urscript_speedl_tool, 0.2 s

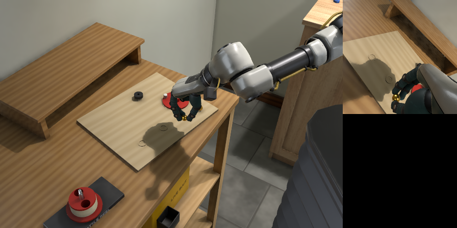R 40 671 715, 0 100 0, -92 0 39, 8, tips 15 35 124, 24 59 126, 6 57 125, -10 43 56, -22 42 51. Camera 1548, 0 68 73, 100 -1 0

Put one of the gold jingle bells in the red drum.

speedl(in_tool([0.112, 0.037, -0.071, -0.01, 0.01, -0.27]), a=5)
rq_move(255)
set_thumb([0.000, 0.000, 0.000])
set_index([0.000, 0.000, 0.000])
set_middle([0.000, 0.000, 0.000])
set_ring([0.000, 0.000, 0.000])
set_little([0.000, 0.000, 0.000])
